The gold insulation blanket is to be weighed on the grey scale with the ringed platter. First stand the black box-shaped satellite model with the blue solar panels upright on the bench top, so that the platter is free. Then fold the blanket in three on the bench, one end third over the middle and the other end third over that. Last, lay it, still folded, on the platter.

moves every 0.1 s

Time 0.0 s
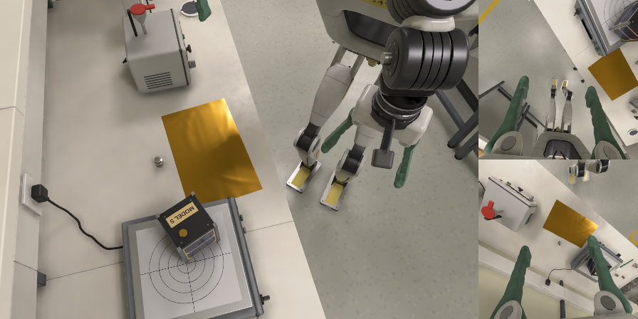C560 R463629421500600499585500448124e475555494 L551644330500600500415500552124e621567352

hold
R495502503496498501500e496504517
R487504507488494502500e492510542
R480506510482491503500e487520561
R478507512479490504500e479534566
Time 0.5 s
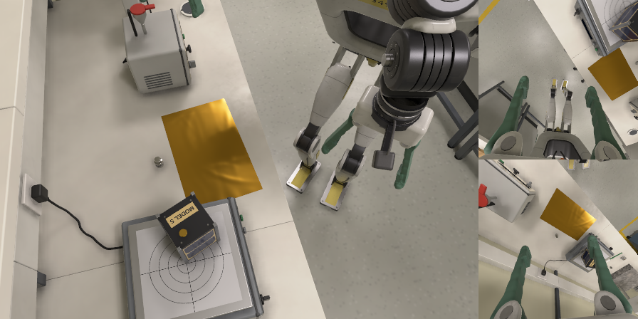C560 R457631424497598481590494457124e473559509 L552644330500600500415500552124e621567352

R479507509478490504500
R481507505479490504500
R483507502480491504500
R486506501482492504500
R489505501484492504500
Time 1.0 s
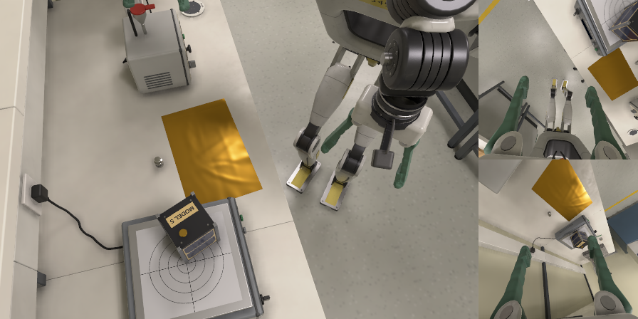C560 R448634427496584446597490477124e459590537 L551644330500600500415500552124e621567352

R492504500489494503500
R496503499493497502500
R498502498496499501500
R499501498497499501500
R498501500497498501500
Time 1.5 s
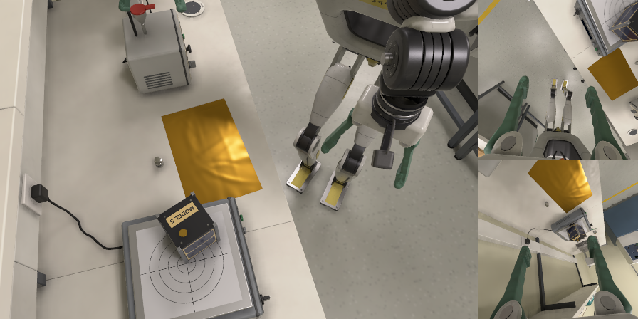C560 R446636426497577436598490483124e453608541 L552644330500600500415500552124e621567352

R497502500496498501500
R497502500496498501500
R496501500496499501500e493524498
R496501501496499500500e494524498
R498501499496498501500e493523494
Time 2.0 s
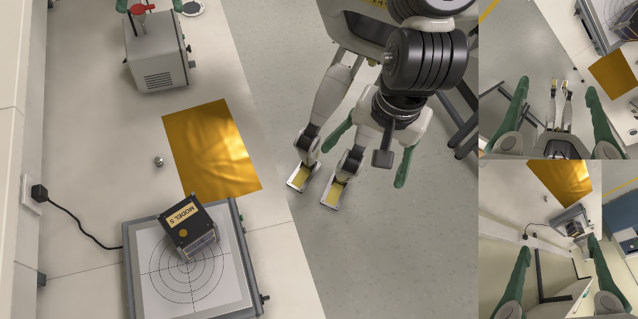C560 R444636426498571430599491487124e448622539 L551644330500600500415500552124e621567352

R501501496497497502500e495514495
R501501495498497502500e503499507
R499501498497498501500e511493518
R498501501496499500500e514495522
R498502501495499500500e515497522
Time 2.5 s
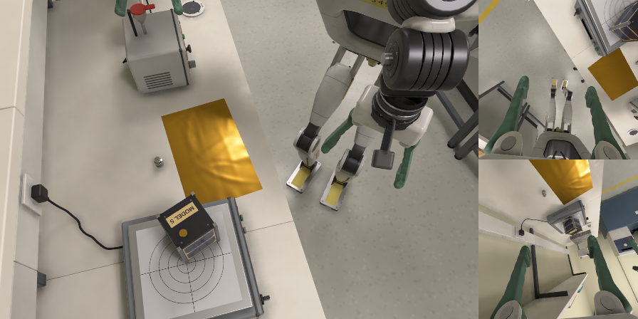C560 R444637425499567426599492492124e450624543 L552645330500600500415500552124e621567352

R498502500495498500500
R498501499496498500500
R498501499496498501500
R498501498496499501500
R498501499496499501500
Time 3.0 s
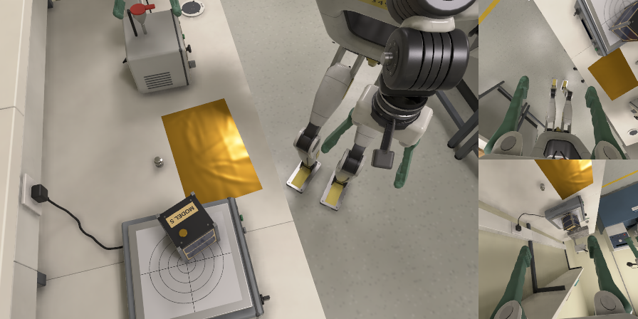C560 R443638424501561421600493495124e457622551 L551644330500600500415500552124e621567352

R498501499496498501500
R498502499496498501500
R496505494494495501500
R494510486492491503500
R494515477496490503500
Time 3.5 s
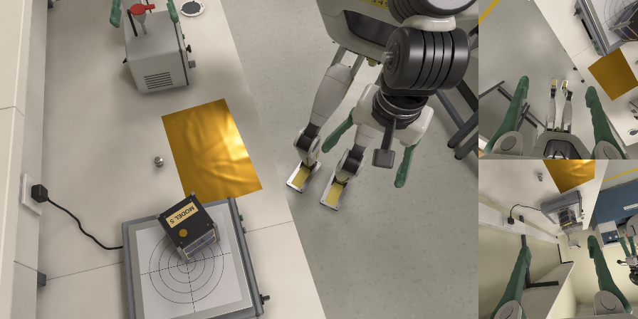C560 R441641420507553416600497506124e460622555 L552644330500600500415500552124e621567352

R497518469502490503500
R500519463506490503500
R503519461506492503500
R507517460506493503500e468526437
R511516457506493503500e472521431
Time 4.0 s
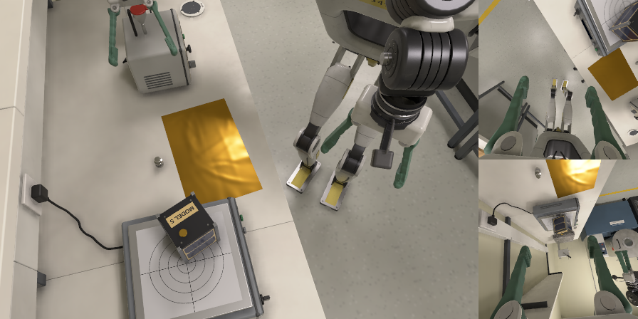C560 R441650400518561423597500523124e442633529 L551644330500600500415500552124e621567352

R513515453506492504500e478513428
R514517450506492503500e485504432
R514516450506493503500e491494438
R514516451506494503500e496486444
R515515452505494503500e499481447
